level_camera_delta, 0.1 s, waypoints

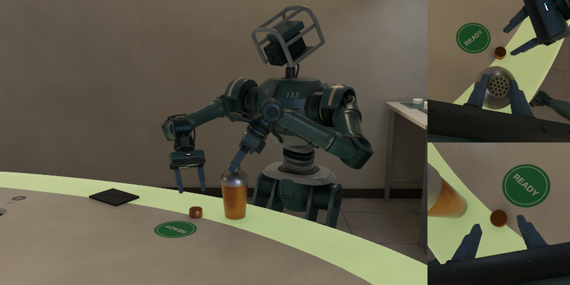R -79 509 1529, 17 84 -52, -95 0 -32, 63. L 54 423 1487, -54 84 8, 14 0 99, 36. Base. Camera 1516, 0 23 97, 100 2 0

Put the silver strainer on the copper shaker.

R500500501501500500500 L500499500500500500464 B499500500
